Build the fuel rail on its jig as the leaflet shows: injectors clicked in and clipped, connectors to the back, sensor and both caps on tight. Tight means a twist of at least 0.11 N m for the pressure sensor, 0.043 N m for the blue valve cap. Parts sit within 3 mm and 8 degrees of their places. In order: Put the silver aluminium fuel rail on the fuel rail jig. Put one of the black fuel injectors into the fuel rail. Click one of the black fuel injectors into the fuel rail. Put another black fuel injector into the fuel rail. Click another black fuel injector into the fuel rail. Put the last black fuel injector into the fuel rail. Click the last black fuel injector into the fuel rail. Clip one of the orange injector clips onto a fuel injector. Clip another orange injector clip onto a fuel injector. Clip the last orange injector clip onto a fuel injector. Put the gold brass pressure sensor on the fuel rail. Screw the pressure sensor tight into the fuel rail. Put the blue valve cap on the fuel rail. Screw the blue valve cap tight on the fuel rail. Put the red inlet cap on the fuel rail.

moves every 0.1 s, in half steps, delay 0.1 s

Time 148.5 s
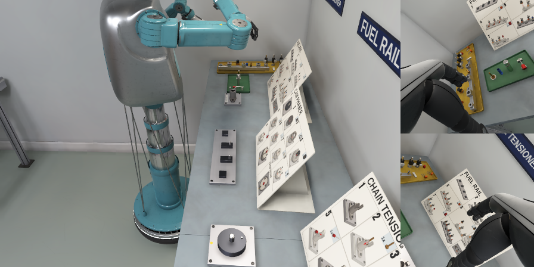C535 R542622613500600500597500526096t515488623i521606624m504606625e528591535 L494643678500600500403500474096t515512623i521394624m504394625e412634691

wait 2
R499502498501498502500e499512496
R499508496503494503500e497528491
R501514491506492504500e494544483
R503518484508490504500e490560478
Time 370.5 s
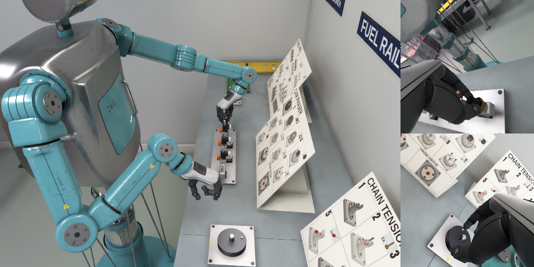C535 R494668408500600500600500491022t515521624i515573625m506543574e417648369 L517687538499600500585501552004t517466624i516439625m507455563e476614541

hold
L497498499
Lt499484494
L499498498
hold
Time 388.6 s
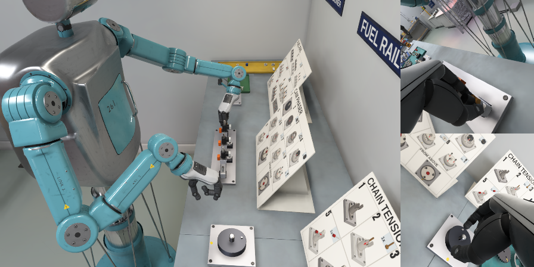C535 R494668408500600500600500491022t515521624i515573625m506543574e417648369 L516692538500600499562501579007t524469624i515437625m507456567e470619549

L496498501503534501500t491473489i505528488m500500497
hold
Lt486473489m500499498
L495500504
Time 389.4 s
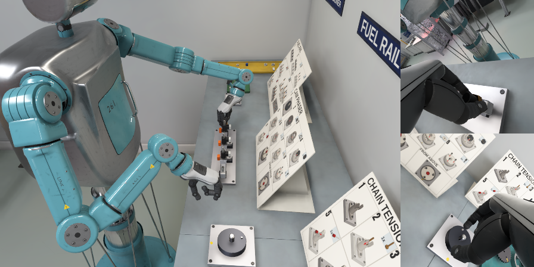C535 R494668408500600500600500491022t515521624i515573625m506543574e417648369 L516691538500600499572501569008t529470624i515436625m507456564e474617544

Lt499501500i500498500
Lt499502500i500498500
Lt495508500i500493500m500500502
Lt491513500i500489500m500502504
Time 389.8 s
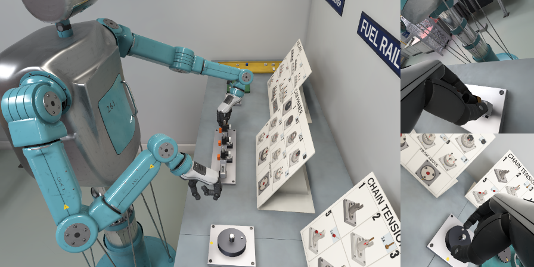C535 R494668408500600500600500491022t515521624i515573625m506543574e417648369 L516692538500600500573500569011t528472624i515434625m507457565e474617543

L500500500t490510500i500492500m499500506
Lt492505500m499500506
L500498500m500499505
L500476500500498500500t497501500i500498500m500499504
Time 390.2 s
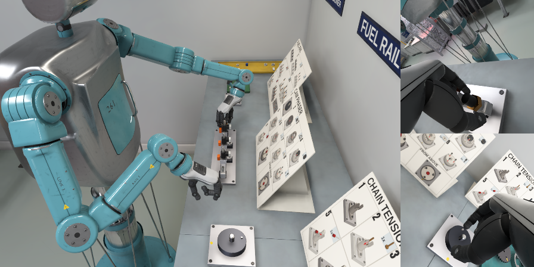C535 R494668408500600500600500491022t515521624i515573625m506543574e417648369 L516691538500600500573500569026t517482624i515425625m506457572e474617543

L501448502500496500500
L499438504500486500500
L495442504500478500500
L493456505498470501500
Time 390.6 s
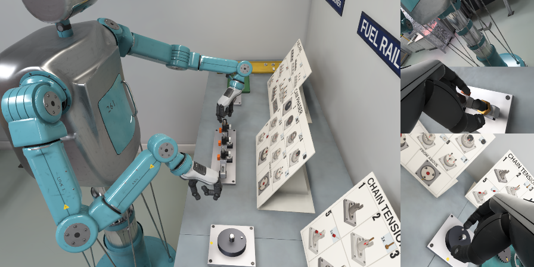C535 R494668408500600500600500491022t515521624i515573625m506543574e417648369 L516682538500600500568500573028t515483624i515423625m506456574e469617552

L492470507498462501500e464500549
L490480508499458503500e462500548
L490482508500458500500
L492482507500460500500
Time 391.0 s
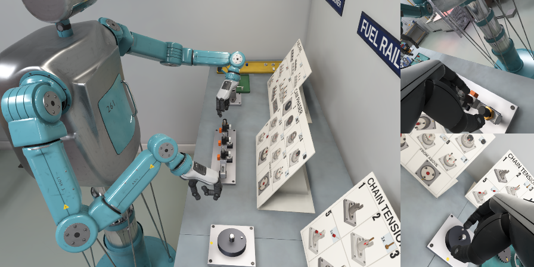C535 R494668408500600500600500491022t515521624i515573625m506543574e417648369 L514675539499600500546500589028t515483624i515423625m506456574e462617562

L492482507498460501500
L488486508498460501500
L487492511500460500500
L485496512500460500500
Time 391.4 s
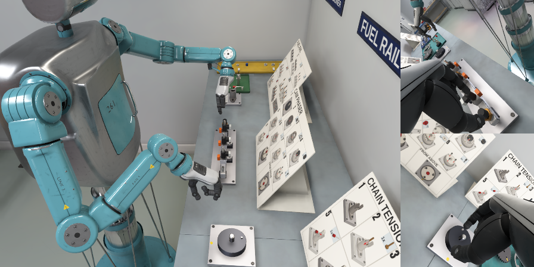C535 R494668408500600500600500491022t515521624i515573625m506543574e417648369 L512672541499600500515500599028t515483624i515423625m506456574e450618572

L483498512500460500500
L483500512498460501500
L483500512497460499500
L485500512499464498500
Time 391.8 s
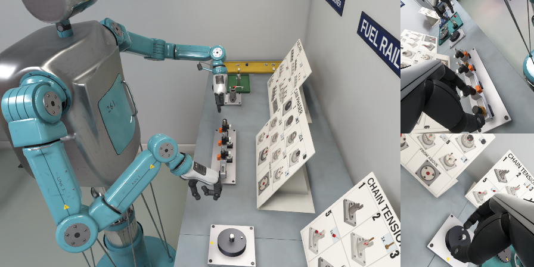C535 R494668408500600500600500491022t515521624i515573625m506543574e417648369 L509672543499600500489500599028t515483624i515423625m506456574e442617578

L485500512500470500500
L490500508500478500500
L495500504500486500500
L497502503500494500500
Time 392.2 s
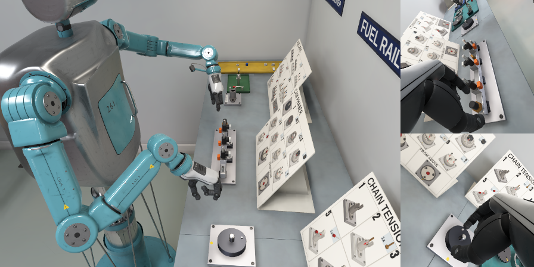C535 R494668408500600500600500491022t515521624i515573625m506543574e417648369 L506672545500600500469500595028t515483624i515423625m506456574e434614583

hold
L500500500
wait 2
B500501500
B501506500
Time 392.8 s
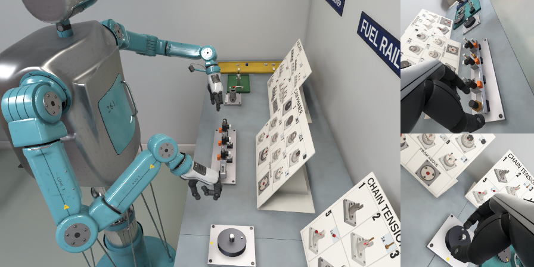C535 R494668408500600500600500491022t515521624i515573625m506543574e417648369 L506672546500600500468500595028t515483624i515423625m506456574e433614584

B502512500
B502520500
B503527500
B504534500
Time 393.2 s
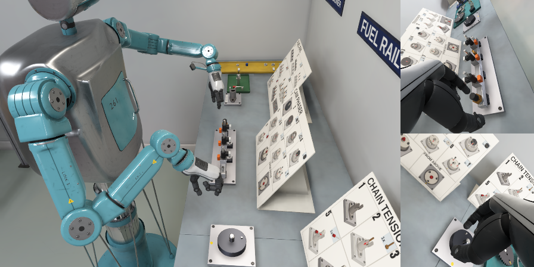C535 R496668414500600500600500491022t515521624i515573625m506543574e418648374 L508672552500600500468500595028t515483624i515423625m506456574e434614588

B505540500
B506546500
B506551500
B507556500
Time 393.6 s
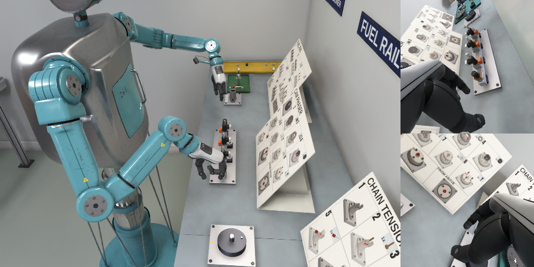C535 R500668435500600500600500491022t515521624i515573625m506543574e423648396 L512672573500600500468500595028t515483624i515423625m506456574e439614611

B507560500
B508564500
B508567499
B508569499
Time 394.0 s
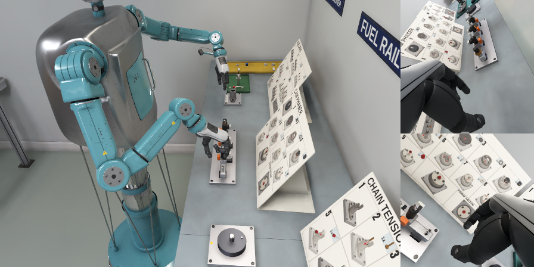C535 R506668463500600500600500491022t515521624i515573625m506543574e428648424 L518672600500600500468500595028t515483624i515423625m506456574e445614638

B508569500
B509570500
B509570500
B509569500
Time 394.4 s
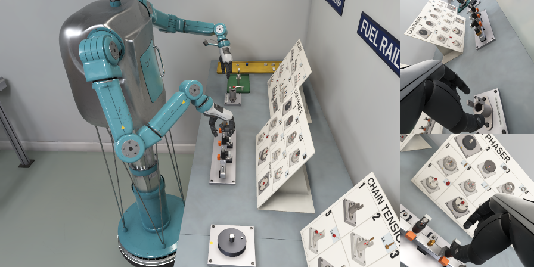C535 R512668490500600500600500491022t515521624i515573625m506543574e433648446 L524672627500600500468500595028t515483624i515423625m506456574e450614661

B508567500
B508565500
B507562500
B507558500
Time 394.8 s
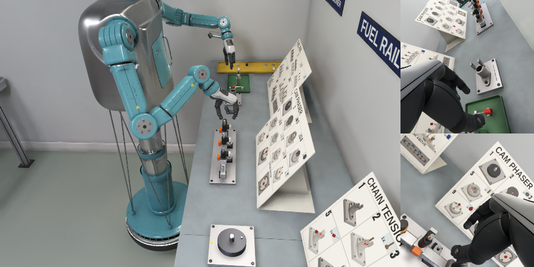C535 R519668522500600500600500491022t515521624i515573625m506543574e441648483 L531672659500600500468500595028t515483624i515423625m506456574e458614697

B506553500
B506548500
B505543500
B505537500
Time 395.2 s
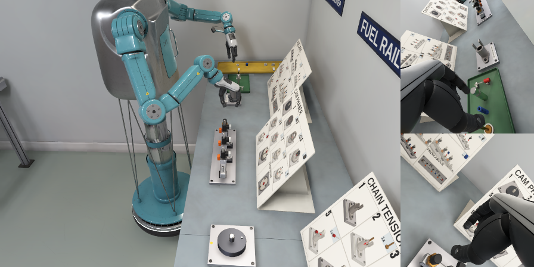C535 R523668541500600500600500491022t515521624i515573625m506543574e445648499 L535672679500600500468500595028t515483624i515423625m506456574e462614714

B504530500
B503523500
B502516500
B501508500
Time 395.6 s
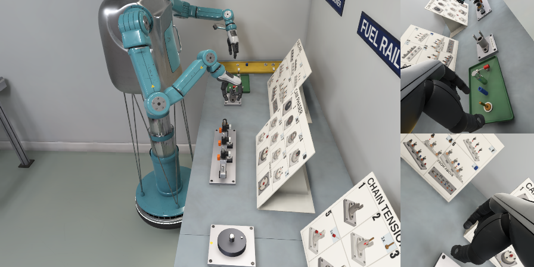C535 R526668554500600500600500491022t515521624i515573625m506543574e448648515 L538672691500600500468500595028t515483624i515423625m506456574e465614729

hold
hold
hold
hold
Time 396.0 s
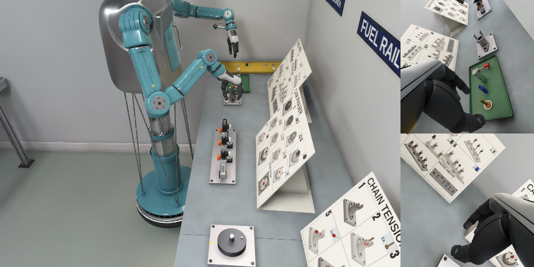C535 R526668554500600500600500491022t515521624i515573625m506543574e448648515 L538672691500600500468500595028t515483624i515423625m506456574e465614730

hold
L512500517500486500500
L525500534500472500500
L531500544500464500500
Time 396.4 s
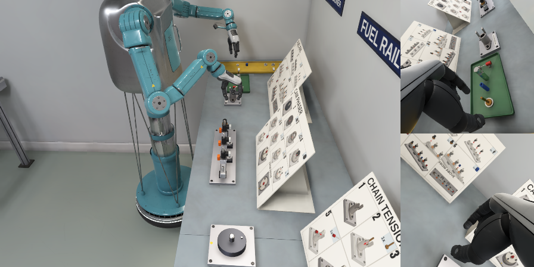C535 R526668554500600500600500491022t515521624i515573625m506543574e448648515 L540672695500600500459500591028t515483624i515423625m506456574e465613730

L531500546500462500500
L533500546500462500500
L532500544500464500500
L532500544501464497500
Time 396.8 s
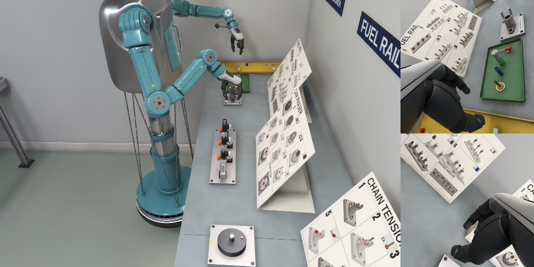C535 R526668554500600500600500491022t515521624i515573625m506543574e448648515 L546672703499600499439500579028t515483624i515423625m506456574e464612731

L531500544502464499500
L531502544500464500500
L532504542500462500500
L532508542502462499500
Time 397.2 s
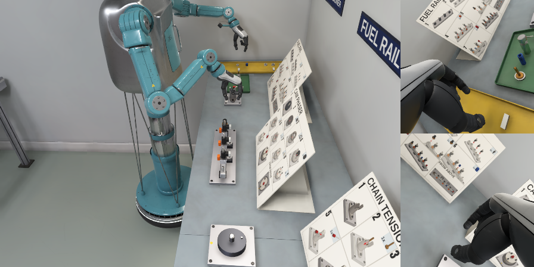C535 R526668554500600500600500491022t515521624i515573625m506543574e448648515 L553672713499600499420500561028t515483624i515423625m506456574e465612730

L529512541502464499500
L529518541502464499500
L529522539499464498500
L528526537499464498500
